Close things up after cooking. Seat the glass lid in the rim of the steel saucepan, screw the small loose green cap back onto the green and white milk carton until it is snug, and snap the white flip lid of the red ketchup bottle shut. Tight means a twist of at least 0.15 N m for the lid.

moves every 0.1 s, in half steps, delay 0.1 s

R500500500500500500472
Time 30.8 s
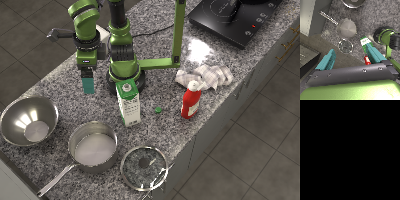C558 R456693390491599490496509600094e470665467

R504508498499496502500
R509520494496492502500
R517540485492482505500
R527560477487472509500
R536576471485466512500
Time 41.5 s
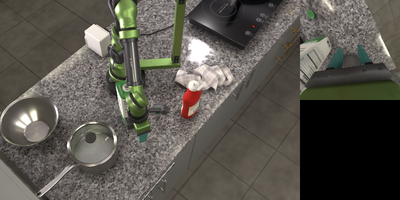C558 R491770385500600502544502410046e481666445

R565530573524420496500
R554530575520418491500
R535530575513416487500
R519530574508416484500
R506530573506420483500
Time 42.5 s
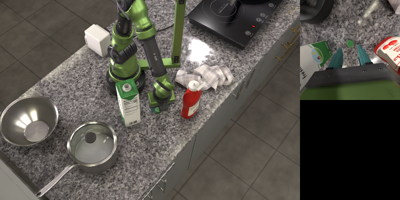C558 R507785420494598520597501525046e484666447

hold
hold
hold
R499508502
R500518504
R499532509
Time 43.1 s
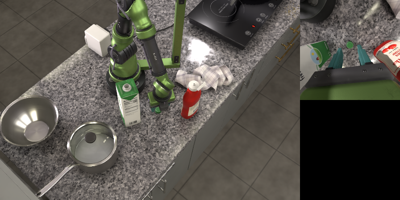C558 R507786421494598520596500528046e485666447

R498542511500500500488
R496536509
R498524506
R501512503
R499504502
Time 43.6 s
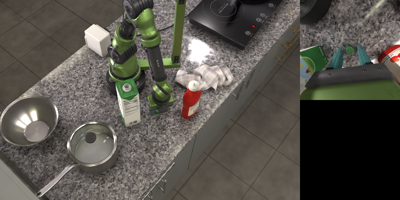C558 R507794423494598520596500528046e491669441

hold
R500500500500500500466
hold
hold
hold
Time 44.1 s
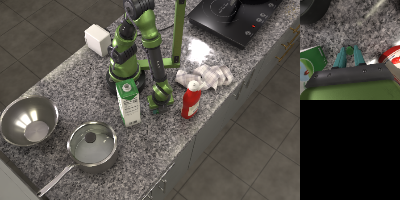C558 R507795423494598520596500528026e491669441

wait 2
R500484496
R503464492
R504436486
R504414483
R503400485500502500500
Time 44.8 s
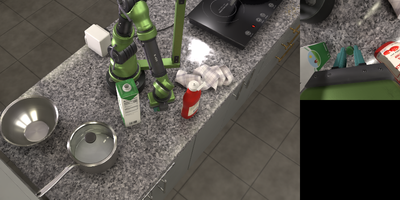C558 R507782421495598520596500528026e482666449

R498394489
R492392495502504501500
R486390500502506501500
R484390506502508501500e438506548
R481392507502508501500
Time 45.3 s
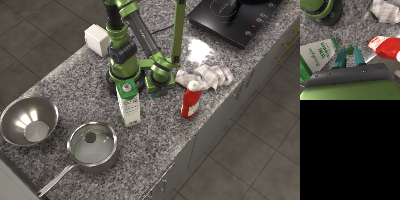C558 R505756420496598520597500524026e468664462

R478396505502508501500
R469404499502510501500
R452428490502516501500
R430452479502520501500
R417474470500524500500
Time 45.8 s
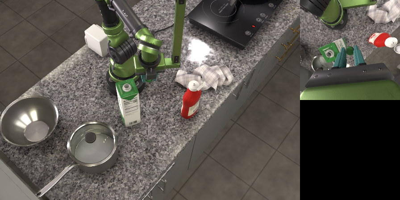C558 R496732419498598521599500513026e456667472

R415486469500524500500
R432494476501518503500
R456496483499512502500
R479500491
R493500496500502500500
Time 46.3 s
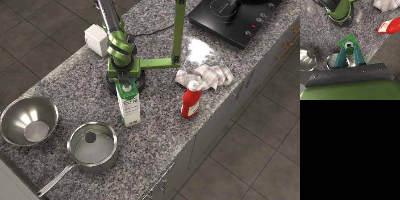C558 R479729413501598521600500497026e456668475

hold
hold
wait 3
R499518509
R499534516
R499538513
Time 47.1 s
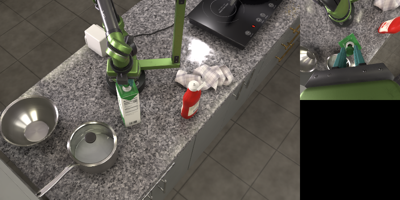C558 R478732414501598521600500496026e456668475

R500532504
R500524500
R500518500
hold
hold
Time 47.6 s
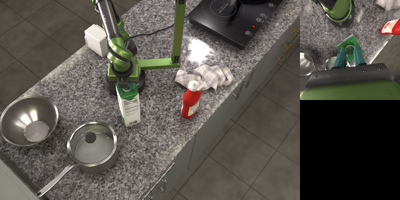C558 R478738415501598521600500496026e455668476

R500508500500540500500e497502508
R500508500499578502500
R500508500492594505500
R500508500487594509500
R500508500484594514500
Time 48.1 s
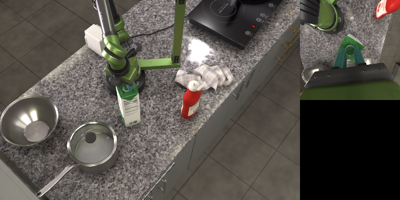C558 R479738415509598515584500446026e456669479

R498506499487596516500
R498506499491596518500
R498506499493596519500
R497506501497600512500
R499506502500606504500
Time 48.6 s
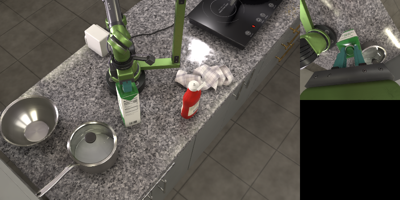C558 R479738414501600500512500401026e461671489

R500506500501610503500e533498504
R497504501502610501500
R497504501502608501500
R499504502502608501500
R499504502502608501500
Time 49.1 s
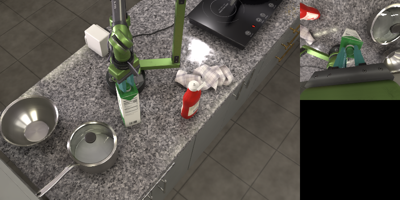C558 R478738414500600500424500435026e471671491

R499504502502610501500
R499504502500610500500
R499504502501608498500
R499504502501608498500
R499502502500610500500
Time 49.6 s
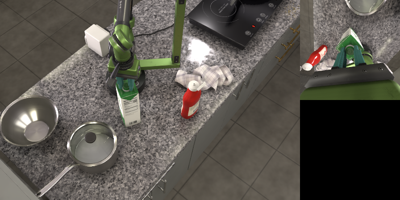C558 R478739414500600499408500538026e484672491

R501502503501610498500e534504496
R502504501501604498500
R500506500500580500500
R500510500500554500500
R500514500500542500500
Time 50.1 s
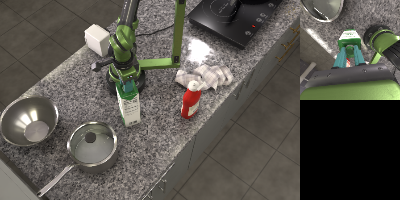C558 R478739414500600500460500592026e491673491

R499516502500540500500
R501518503498540499500
R502518501500542500500
R500518500500542500500
R499518502500542500500
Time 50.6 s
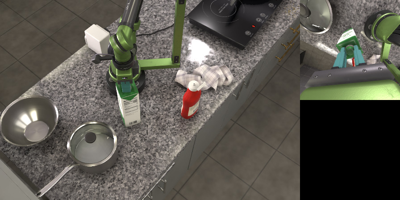C558 R478739414500600500496500600026e495674490

R501518503500542500500
R500516504500538500500
R500516504501528498500
R501516503501516498500
hold
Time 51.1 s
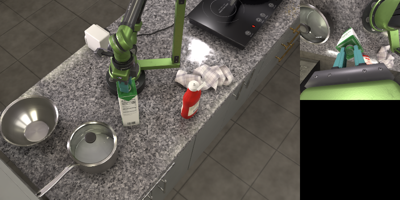C558 R478739414500600499526501597026e499675489

hold
R502508504
R502502504501502498516
hold
hold
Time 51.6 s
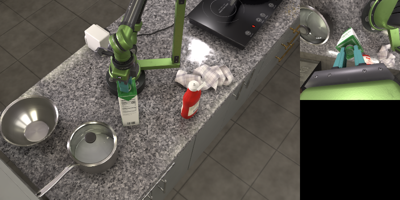C558 R478739414500600499528501596026e500676489

hold
R500498500
hold
hold
hold
